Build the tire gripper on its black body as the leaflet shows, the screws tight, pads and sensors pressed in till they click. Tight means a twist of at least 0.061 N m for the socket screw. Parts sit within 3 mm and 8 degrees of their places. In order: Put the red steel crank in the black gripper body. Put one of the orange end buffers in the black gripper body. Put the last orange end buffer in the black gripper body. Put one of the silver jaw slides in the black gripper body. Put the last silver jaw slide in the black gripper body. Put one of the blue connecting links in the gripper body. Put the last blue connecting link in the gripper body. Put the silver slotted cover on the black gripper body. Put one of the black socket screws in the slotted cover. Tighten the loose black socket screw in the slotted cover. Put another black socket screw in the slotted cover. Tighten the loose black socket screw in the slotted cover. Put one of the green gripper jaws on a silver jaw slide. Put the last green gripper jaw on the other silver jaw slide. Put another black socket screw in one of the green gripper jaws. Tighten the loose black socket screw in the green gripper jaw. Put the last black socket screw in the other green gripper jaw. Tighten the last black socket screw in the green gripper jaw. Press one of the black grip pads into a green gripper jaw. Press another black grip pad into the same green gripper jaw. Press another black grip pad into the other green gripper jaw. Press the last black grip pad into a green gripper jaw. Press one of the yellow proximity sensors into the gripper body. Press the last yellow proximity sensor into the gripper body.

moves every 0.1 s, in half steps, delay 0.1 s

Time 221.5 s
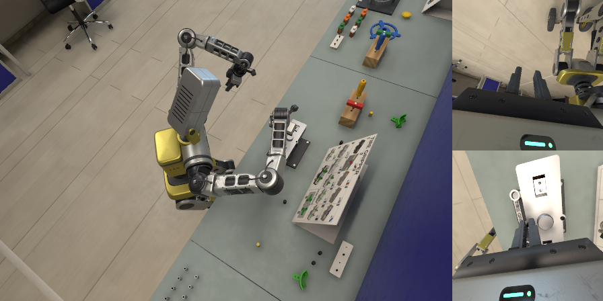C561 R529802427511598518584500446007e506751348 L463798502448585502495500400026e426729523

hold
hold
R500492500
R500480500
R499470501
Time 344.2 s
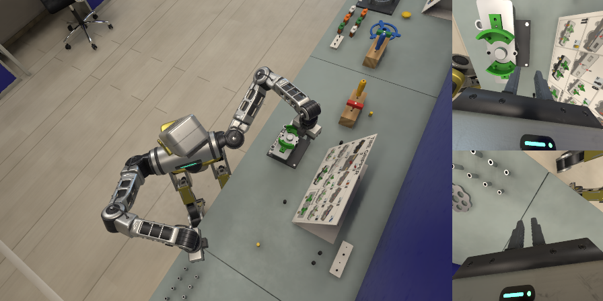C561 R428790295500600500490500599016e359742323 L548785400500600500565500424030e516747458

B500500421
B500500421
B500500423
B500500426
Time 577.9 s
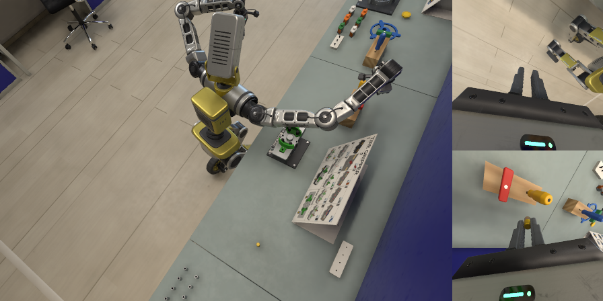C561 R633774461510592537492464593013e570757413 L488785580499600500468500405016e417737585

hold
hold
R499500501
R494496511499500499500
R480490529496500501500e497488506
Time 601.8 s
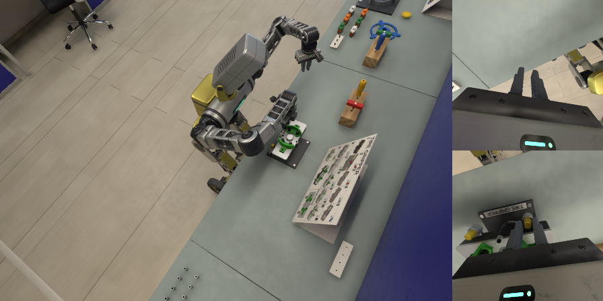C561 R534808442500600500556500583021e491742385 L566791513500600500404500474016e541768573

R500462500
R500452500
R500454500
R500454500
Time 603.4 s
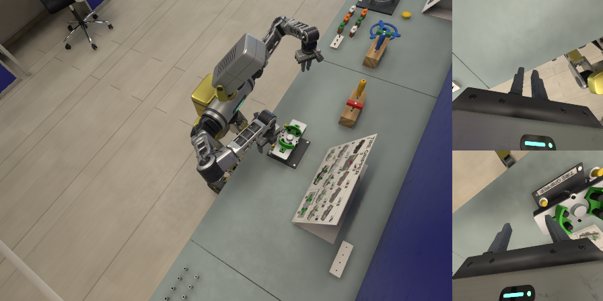C561 R505791401500600500580500560069e445742355 L566791513500600500404500474016e541768573

R440502414499522501500e409540475
R445502423499518501500e421540482
R455502433499516501500e435536489
R467500449499512501500
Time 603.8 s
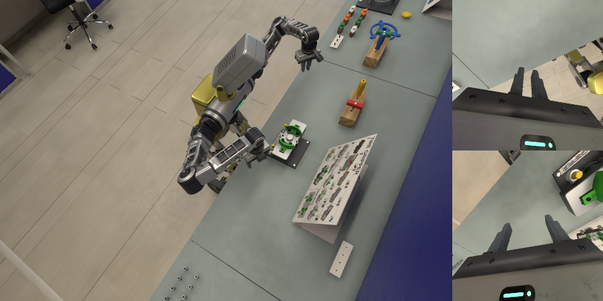C561 R492791382501600500589499546069e428750351 L566791513500600500404500474016e541768573

R477500466499508501500
R489500485
hold
R501500499
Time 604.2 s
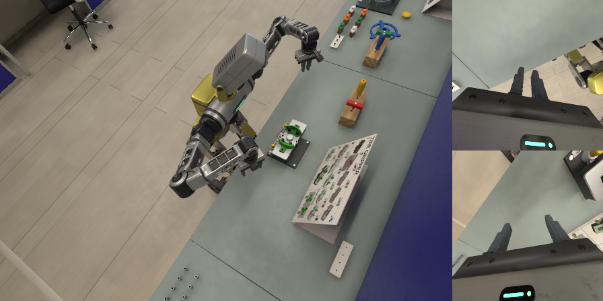C561 R488791378500600500590500543069e424753351 L566791513500600500404500474016e541768573

hold
hold
hold
hold
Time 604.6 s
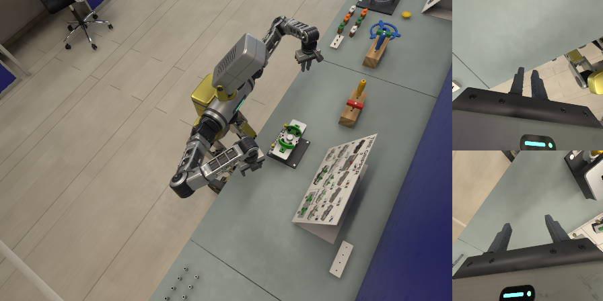C561 R489791377500600499590500543069e424753351 L566791513500600500404500474016e541768573

hold
hold
hold
hold
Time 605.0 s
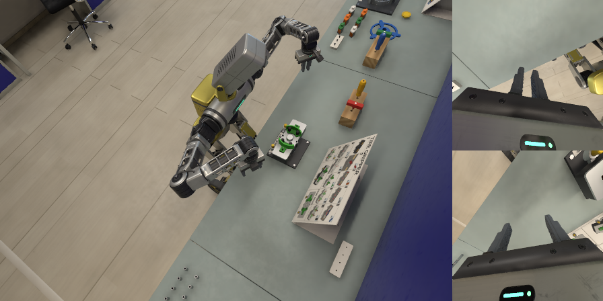C561 R489791377500600499590500543069e424753351 L566791513500600500404500474016e541768573

hold
hold
hold
hold
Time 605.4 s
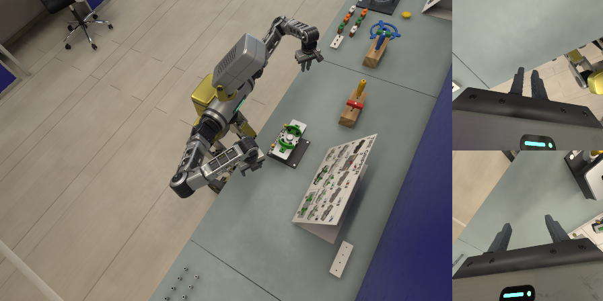C561 R489791377500600499590500543069e424753351 L566791513500600500404500474016e541768573

done
